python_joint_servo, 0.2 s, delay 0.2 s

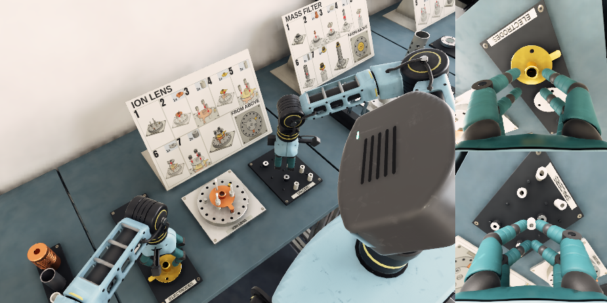R joints 104 49 -122 109 -88 67 98, 446 -210 59, 0 0 -100, -75 66 0, 8, tips 19 -11 130, 19 13 130, -19 6 128, -19 -6 128. L joints 71 61 -88 118 -105 82 119, 405 223 48, 0 0 -100, 48 88 0, 32, tips 18 24 131, 19 -24 131, -19 -24 131, -19 23 131. Torso joints 729. Base. Camera 11 264 892, 54 -34 -77, -57 -82 -4
right.servo_j([1.814, 0.856, -2.134, 1.895, -1.537, 1.163, 1.707])
right.gripper.move(0.008)
right.move_thumb(0.019, -0.011, 0.130)
right.move_index(0.019, 0.013, 0.130)
right.move_middle(-0.019, 0.006, 0.128)
right.move_ring(-0.019, -0.006, 0.128)
left.servo_j([1.245, 1.065, -1.528, 2.060, -1.827, 1.435, 2.078])
left.gripper.move(0.032)
left.move_thumb(0.018, 0.024, 0.131)
left.move_index(0.019, -0.024, 0.131)
left.move_middle(-0.019, -0.024, 0.131)
left.move_ring(-0.019, 0.023, 0.131)
torso.move(0.729)
base.move(0.000, 0.000, 0.000)

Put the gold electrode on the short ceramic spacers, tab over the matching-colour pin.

right.servo_j([1.850, 0.531, -2.006, 1.696, -1.359, 1.262, 2.055])
right.gripper.move(0.000)
right.move_thumb(0.019, -0.002, 0.127)
right.move_index(0.019, -0.003, 0.124)
right.move_middle(-0.019, -0.003, 0.124)
right.move_ring(-0.019, 0.003, 0.124)
left.servo_j([1.235, 1.065, -1.534, 2.058, -1.840, 1.423, 2.076])
left.move_thumb(0.018, 0.025, 0.131)
